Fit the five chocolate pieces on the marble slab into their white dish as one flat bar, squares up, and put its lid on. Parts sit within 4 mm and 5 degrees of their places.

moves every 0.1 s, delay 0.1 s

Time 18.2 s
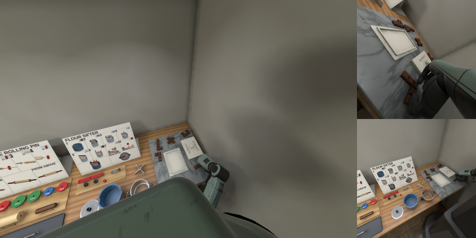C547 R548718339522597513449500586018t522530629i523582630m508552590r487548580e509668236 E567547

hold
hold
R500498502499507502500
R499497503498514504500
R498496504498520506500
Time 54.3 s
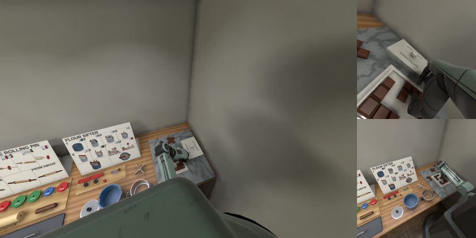C547 R506719352503599490594501533019t522529629i523581630m508553578r487551569e505666262 E567547

R487490528502477501500t500497500m500500507r500499506
R483493539502468502500m500499506r500499505
R482496543502464502500r500499504
R481500543503463503500
R482503542503464503500
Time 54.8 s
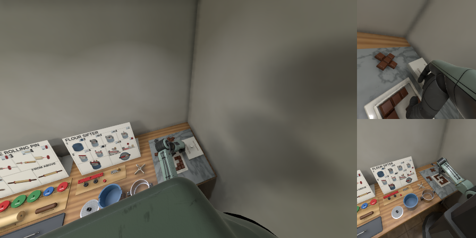C547 R499714369505600493569502573028t522523629i522589630m508552589r487549579e504665265 E567547

R482504542503465503500
R484505539503467504500
R485505537503470504500
R487505532502474503500
R490505524501480503500
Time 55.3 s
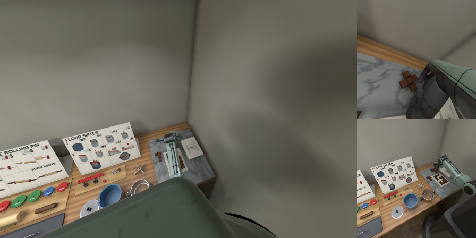C547 R490717391502600498510501599028t522523629i522589630m508552589r487548579e505661277 E567547

R494503515501487502500
R498501506
R500500501501499501500
hold
hold
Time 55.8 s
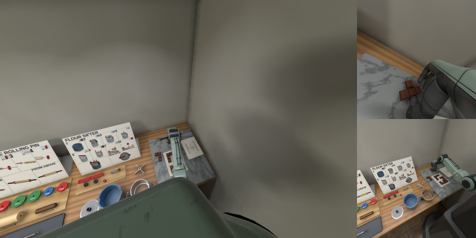C547 R487718399500600499489501599028t522523629i522589630m508552589r487548579e506658284 E567547

R500506500
R500512499
R500513499
R500512500501500500500
R500508500
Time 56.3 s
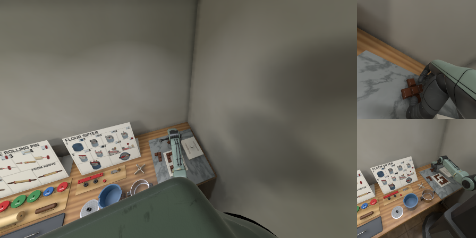C547 R487722398500600499489501599028t522523629i522589630m508552589r487548579e506658284 E567547

R500505499
hold
hold
hold
Rt500503500i500496500
Rt500504500i501495500
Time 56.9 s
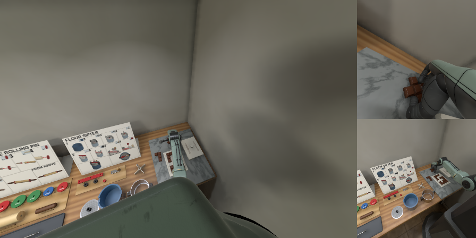C547 R487725398500600500489500599028t522523629i522589630m508552589r487548579e506658284 E567547

Rt500504500i501495500
Rt500504500i501495500
Rt500501499i500499499
Rt500503498i500497498m500500498r500500498
Rt500505498i500495498m500500496r500500496
Ri501494498
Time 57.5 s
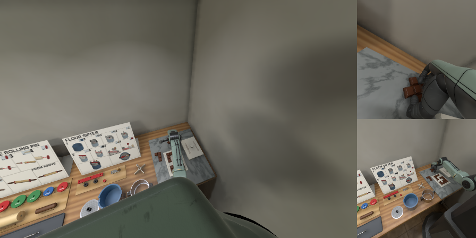C547 R487725398500600500489500599023t522526629i522585630m508552589r487548579e506658284 E567547

Rm500500496r500500496
Rm500500496r500500497
R500499500m500500496r500500497
R500497500m500500496r500501497
R500492500
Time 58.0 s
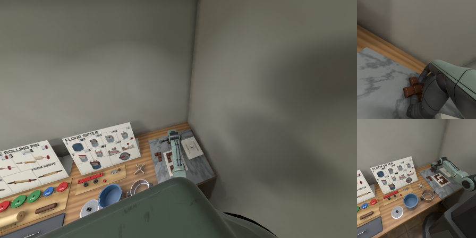C547 R487725398500600500489500599023t522526629i522585630m508552582r487549573e506658284 E567547

R500488500m500500496r500501497
R500486500
R500485500m500501498r500501497
R500489500
R500495500
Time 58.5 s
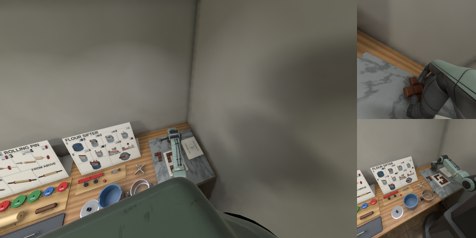C547 R487718398500600501489499599023t522526629i522585630m508553577r487550569e506659283 E567547

Rm500501499r500501499
hold
hold
R502496491500495500500
R503493481500489500500
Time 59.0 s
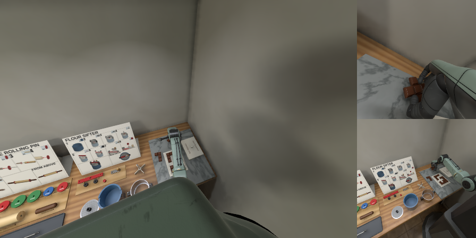C547 R487717398500600500488500599024t522526629i522585630m508554576r487551567e506659283 E567547

R505491468500481500500
R507491457500475500500
R507495452499472501500
R507498452499472501500
R507502453499472500500
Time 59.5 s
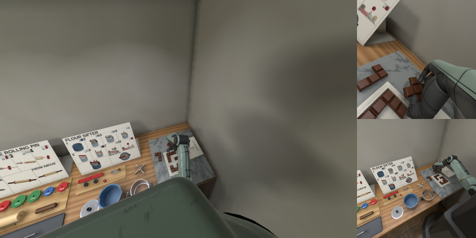C547 R489713377500600501448499586024t522526629i523585630m508554576r487551567e511664269 E567547

R507505453499471500500
R507508453499471501500
R506509455499473501500
R505509465498479500500
R503508478498486500500
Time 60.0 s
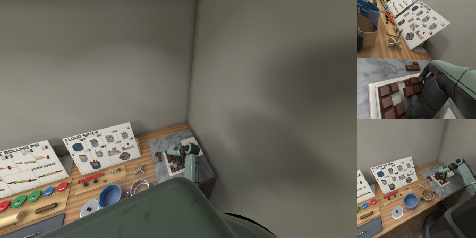C547 R493716352499600502413499549024t522526629i523585630m508554576r487551567e513667256 E567547

R502504490
Ri501495499
Rt501504499i501496499
Rt500502499i500498499m500500501r500500501
Rm500499503r500499503
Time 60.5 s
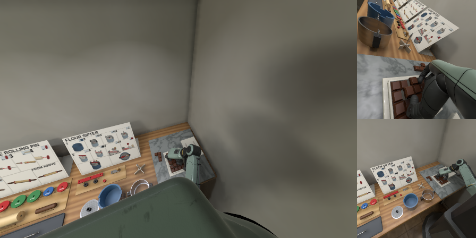C547 R493718348499600500409499541024t522526629i523585631m508554576r487551567e514667255 E567547

R500501500499499500500
R500503500498499500500t500501499m500499503r500499503
R500504500
R500504500
R500503499
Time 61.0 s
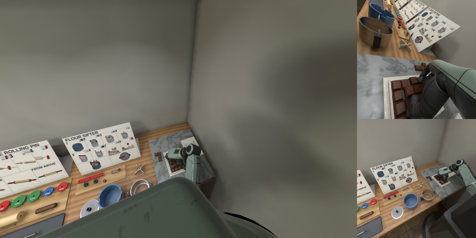C547 R493719348499600498408500540023t522527629i522586630m508553580r487550571e514667256 E567547

R500503499
hold
R500501500
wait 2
R500501500i500498500
Rt500500501i500499500
Rt500499500i500501500
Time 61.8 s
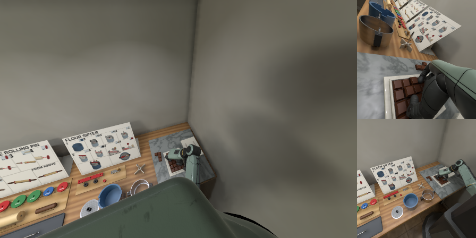C547 R493721348499600499408500540023t522527629i522586630m508553580r487550571e514667256 E567547

hold
R500500500t500498500i500502500
R500498500t500498500i500503500
R500493500t500497500i500503500
R499488500500501500500m500500504r500499504
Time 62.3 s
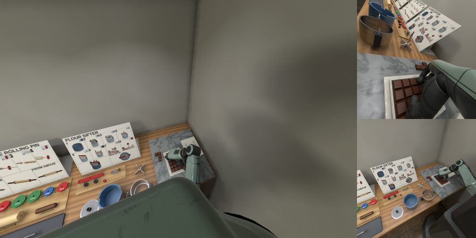C547 R493720348499600498408500540026t522525629i522587630m508553580r487550571e514667256 E567547

R493487503500505500500m500500507r500499506
R485488507500510500500m500500507r500499506
R476491512500518500500m500500505r500499504
R467495516501524500500t499500500
R464499516501525500500m500500502r500500502
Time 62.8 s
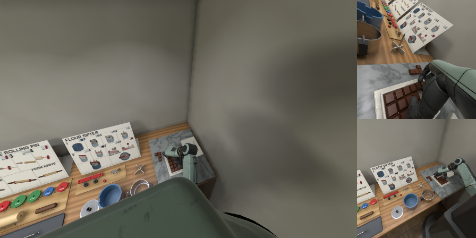C547 R487714351499600498416500555029t522523629i522589630m508553588r487549578e512667254 E567547

R466503515501525500500
R468505515501525500500
R468506515501524500500
R469507515501522500500
R470507514501521500500
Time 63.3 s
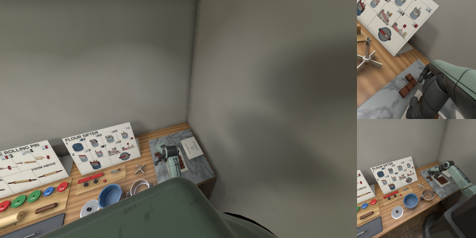C547 R468716360500600498451501587029t522523629i522589630m508553590r487549580e509667254 E567547

R475506512502518500500
R482505508502513499500
R490503504501507500500
hold
hold
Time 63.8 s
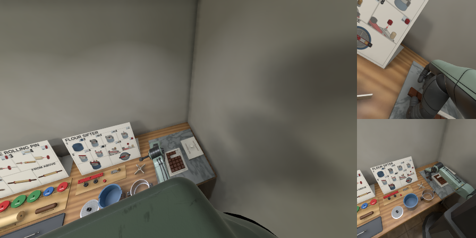C547 R457719366500600500478500598029t522523629i522589630m508553590r487549580e504666259 E567547

hold
R501505501t501501500i500499500
R501511501500500499500t501505500i500495500
R500513500
R500512500t500505500i500495500
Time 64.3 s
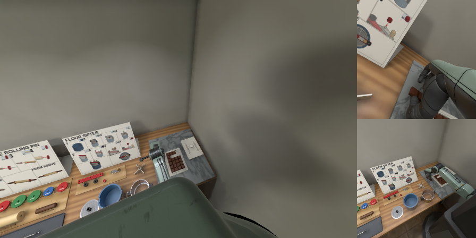C547 R457721366500600500478500598027t522524629i522588630m508553590r487549580e504666259 E567547

R501508500
R501504500t500499500i500499500
R500502500t500501499i500498499m500500498r500500498
Rt500501500i500499500m499500500r500499500
Rt500499500r500500501
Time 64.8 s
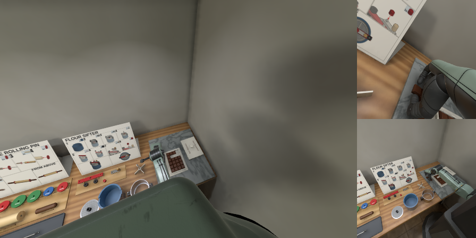C547 R457725366500600500478500598020t522528628i523583630m508553589r487549579e504666259 E567547

Rt500502500i500497500m500500499r500500499
Rt500501500i500499500m500500501r500501500
Rt500504500i501496500
Rt500504501i501496501m500500501r500500501
Rt500504500
Rt500503500i500495500
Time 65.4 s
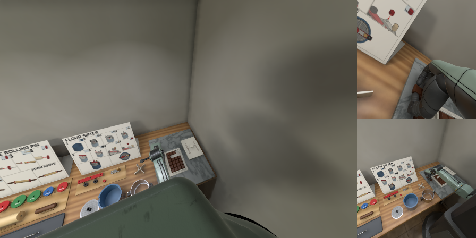C547 R457725366501600500478500598013t522533629i524578631m508552590r487549580e504666259 E567547

Rt500503500i500495500
Rt500501500i500498500
Rt500501498i500497498m500500499r500500499
Rt500505497i501494496m500500496r500500496
Rt501508496i502492495
